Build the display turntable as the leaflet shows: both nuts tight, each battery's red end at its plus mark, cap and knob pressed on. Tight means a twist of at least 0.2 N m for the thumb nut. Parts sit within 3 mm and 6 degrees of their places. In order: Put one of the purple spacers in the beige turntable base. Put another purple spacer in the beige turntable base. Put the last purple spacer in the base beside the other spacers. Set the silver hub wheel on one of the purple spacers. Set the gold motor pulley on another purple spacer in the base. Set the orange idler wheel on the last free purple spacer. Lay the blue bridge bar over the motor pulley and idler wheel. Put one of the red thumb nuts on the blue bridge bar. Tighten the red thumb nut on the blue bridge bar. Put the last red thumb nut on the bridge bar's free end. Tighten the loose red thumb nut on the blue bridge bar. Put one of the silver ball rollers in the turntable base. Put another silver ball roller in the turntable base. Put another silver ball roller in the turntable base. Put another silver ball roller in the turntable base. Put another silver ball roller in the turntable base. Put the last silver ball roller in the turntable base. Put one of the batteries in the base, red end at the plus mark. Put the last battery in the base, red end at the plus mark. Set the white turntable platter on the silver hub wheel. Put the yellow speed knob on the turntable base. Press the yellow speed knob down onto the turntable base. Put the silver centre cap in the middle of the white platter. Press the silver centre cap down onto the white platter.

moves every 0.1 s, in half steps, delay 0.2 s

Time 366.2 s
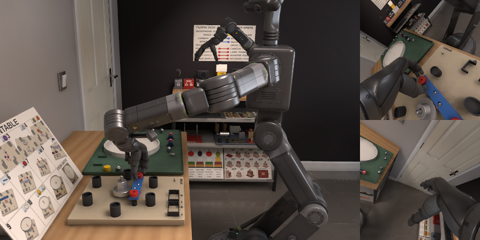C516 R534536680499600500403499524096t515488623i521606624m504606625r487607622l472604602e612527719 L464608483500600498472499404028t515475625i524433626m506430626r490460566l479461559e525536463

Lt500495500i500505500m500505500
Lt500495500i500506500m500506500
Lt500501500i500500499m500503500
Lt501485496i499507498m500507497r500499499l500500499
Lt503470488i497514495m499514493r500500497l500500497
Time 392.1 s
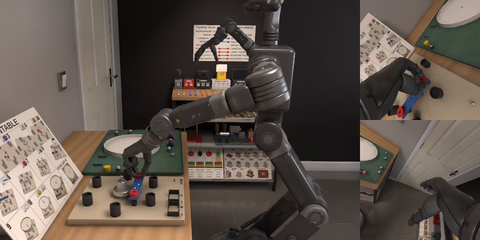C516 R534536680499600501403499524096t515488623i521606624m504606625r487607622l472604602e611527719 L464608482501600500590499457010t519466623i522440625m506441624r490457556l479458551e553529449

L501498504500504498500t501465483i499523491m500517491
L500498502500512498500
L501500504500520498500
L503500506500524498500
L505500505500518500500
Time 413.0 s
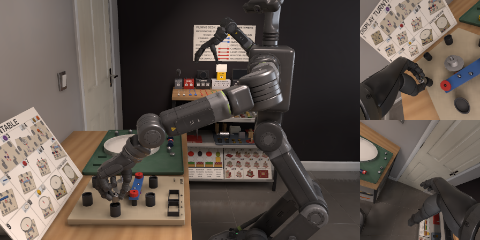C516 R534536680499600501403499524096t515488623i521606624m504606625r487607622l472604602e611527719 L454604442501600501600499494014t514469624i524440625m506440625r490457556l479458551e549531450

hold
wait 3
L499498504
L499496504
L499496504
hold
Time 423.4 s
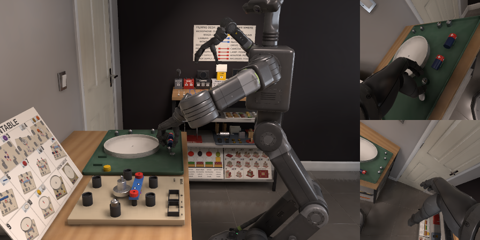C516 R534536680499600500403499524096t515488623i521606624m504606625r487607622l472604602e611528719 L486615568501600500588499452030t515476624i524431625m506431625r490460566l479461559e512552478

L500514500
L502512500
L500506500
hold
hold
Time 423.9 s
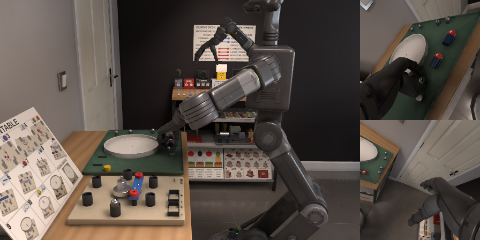C516 R534536680500600500403499524096t515488623i521606624m504606625r487607622l472604602e611527719 L486618569501600500588499452030t515476624i524431625m506431625r490460566l479461559e512553479

L500500498
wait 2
Lt500496500i500503500m500505500
hold
Li500504500m500505500
Lt500497500i500504500m500505500
Lt500497500m500505500
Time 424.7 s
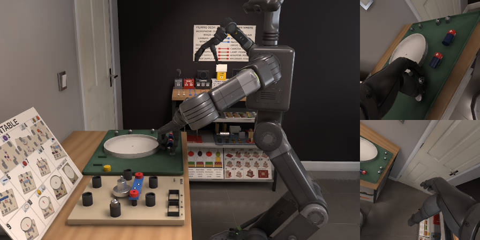C516 R534536681499600500403499524096t515488623i521606624m504606625r487607622l472604602e611527719 L486619568501600500588499452023t515472624i524434625m506435625r490460566l479461559e512553479

Lt500497500i500504500m500505500
Lt500501500i500504500m500500499
Li500504500m500500499
Lt500497499i499500500m500502499
Lt501490498i499501499m500505499r500500498l500500499
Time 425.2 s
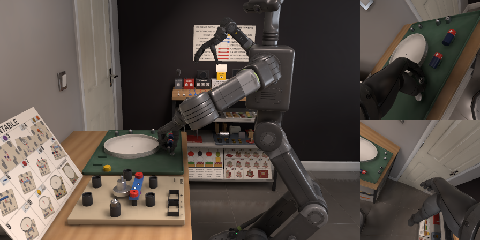C516 R534536681499600500403499524096t515488623i521606624m504606625r487607622l472604602e611527719 L486619568501600500588499452018t515472624i524439625m506439625r490460566l479461559e512553479

Lt501489498i499502499m500505499r500500497l500500497
Lt501490498i500504499m500506498r500500497
Lt500490498i500505499r500500497l501500497
Lt500490497r500500497
Lt500489497r500500497l500499498
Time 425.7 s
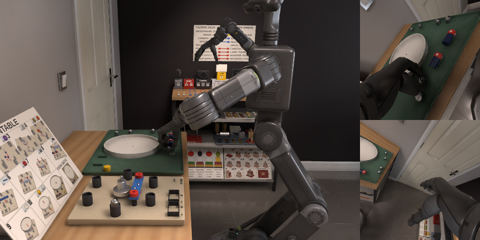C516 R534536680499600500403499524096t515488623i521606624m504606625r487607622l472604602e611527719 L486619568501600500588499452015t516470624i524439625m506440625r490460563l479461557e512553479

Lm500506497r500500497l500500498
Li499505498m500507497l500500498
Lt500488496r500499497l500499498
L500492498l500499498
L500484498m499507497
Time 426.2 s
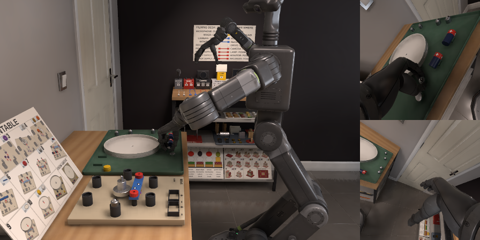C516 R534536680499600500403499524096t515488623i521606624m504606625r487607622l472604602e611527719 L486619568501600500588499452015t516470624i524440625m507440625r490460559l479460553e512553479

L500472498t500487496r500499499l500499499
L501466492
L499462474t501487496m500508497r500499499
L497462454500504500500i499506498r499499499
L493462430500506500500t501486496
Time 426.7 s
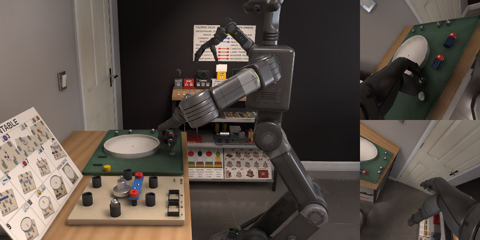C516 R534536681500600500403499524096t515488623i521606624m504606625r487607622l472604602e611527719 L486613567501600500588499452014t515469624i524439625m506440625r490458556l479458551e513549476

L489466410500506500500
L492470400502506500500m499508496
L498472403502508498500
L498474403500508498500
L494478403500508500500
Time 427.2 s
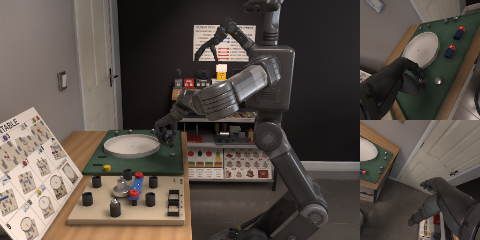C516 R534536680499600500403499524096t515488623i521606624m504606625r487607622l472604602e611527719 L485604547501600500585499448014t516469624i524440625m506441625r489457556l479458551e532538459

L491484398500506500500
L491488396500506500500
L489492396500506500500
L489496396500506500500e566484486
Re496504501 L487496399500508500500
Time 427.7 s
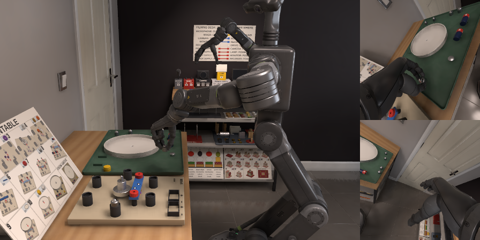C516 R534536680499600500403499524096t515488623i521606624m504606625r487607622l472604602e611527719 L483600520501600500582499443014t516469624i524440625m506441625r489457556l479458551e554529449

L488494403500508500500e546492494
Re504494499 L488494401498506500500
L489500398498506498500
L487498397498508498500
L485498395500508500500e512510500
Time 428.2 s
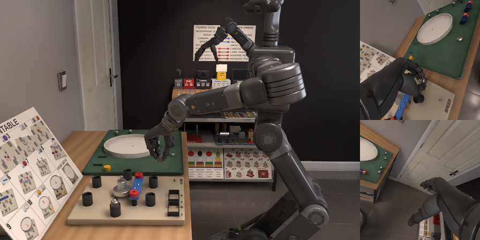C516 R535536680499600500403499524096t515488623i521606624m504606625r487607622l472604602e611527719 L481599494501600500579499438014t516469624i524440625m506441625r489457556l479458551e565526448

Re498500500 L485496395500506500500
L487498399500506500500e500512500
Re508490499 L486500405498506500500
L488510413498506498500e480516502
Re506490499 L488510435498506500500
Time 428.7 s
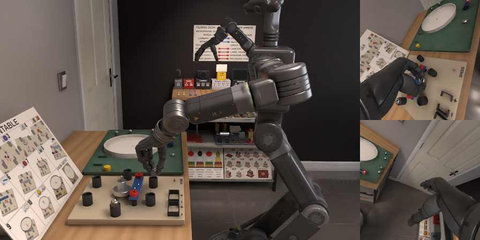C516 R534536680499600500403499524096t515488623i521606624m504606625r487607622l472604602e610529719 L477599466501600500575499434014t516469624i524440625m506441625r489457556l479458551e566528447

L495520462
L497516484
L500520498
L498512502
L499508504
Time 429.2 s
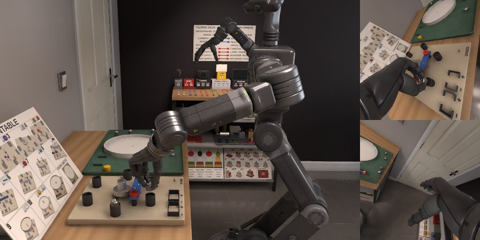C516 R534536680500600501403499524096t515488623i521606624m504606625r487607622l472604602e611527719 L476603454501600499573499431014t516469624i524440625m506441625r489457556l479458551e562528448

hold
hold
hold
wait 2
L499498504
hold
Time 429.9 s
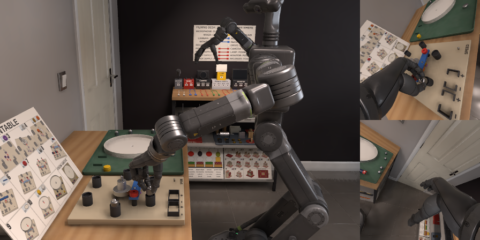C516 R534536680499600501403499524096t515488623i521606624m504606625r487607622l472604602e611527719 L476605454501600499573499431014t516469624i524440625m506441625r489457556l479458551e561528448

hold
L498498502
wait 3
L499500504
L499502504
L499504504
L498506502
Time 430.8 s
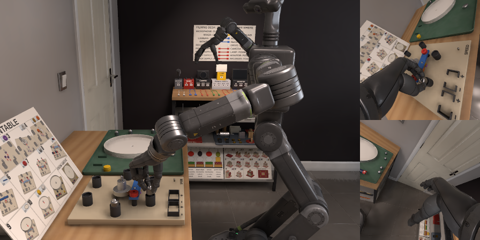C516 R534536680499600501403499524096t515488623i521606624m504606625r487607622l472604602e611527719 L476605455501600499573499431014t516469624i524440625m506441625r489457556l479458551e561528448

L496508503
L498506502
L498504502
L500504502
hold
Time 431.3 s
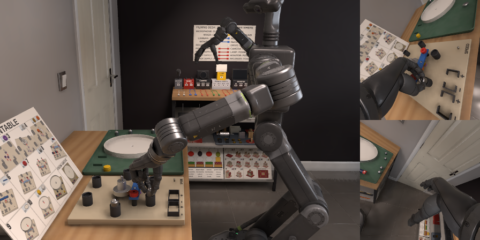C516 R534536680499600501403499524096t515488623i521606624m504606625r487607622l472604602e611527719 L476607455501600499573499432011t515467623i524441625m506442624r489457556l479458551e561528448

hold
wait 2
Lt500494498i499503499m500504498
Lt500501500i500501500m500501500
Li500499500m500499500
Lt500501500i500498500m500498500
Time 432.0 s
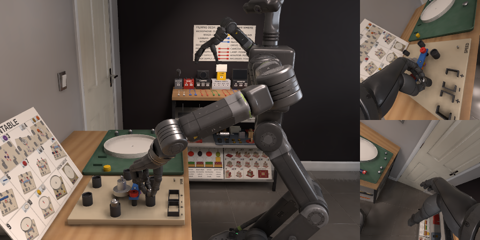C516 R534536680499600501403499524096t515488623i521606624m504606625r487607622l472604602e611527719 L476607455501600499573499431012t515468624i524440625m506442625r489457556l479458551e560528448

L498500502t500501500i500497500m500497500
Lt500503500i500497500m500496500r500500501
Lt500506500i500494500m500492500r500502504l500502504
L498498502i500494500r501503506
Lt500503501m501495501r501502506l500501505
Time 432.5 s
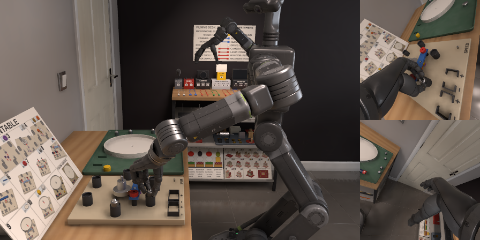C516 R534536680499600501403499524096t515488623i521606624m504606625r487607622l472604602e611527719 L476608455501600499573499431022t515472624i524435625m506436625r489458557l479459552e560528448

Li500498501r500500506l500501505
Lr500500504
hold
Lr500500501l500500501
hold
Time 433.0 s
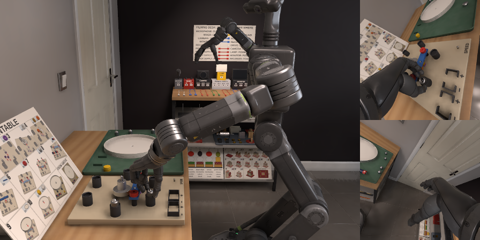C516 R534536680499600501403499524096t515488623i521606624m504606625r487607622l472604602e611527719 L476608455501600499573499431029t515476625i524431626m507431626r490460566l479461559e560528448

hold
L498494502
L498488502
L498478502e510506498
Re500500500 L499470504
L498468521500498500500
L497470541502496500500
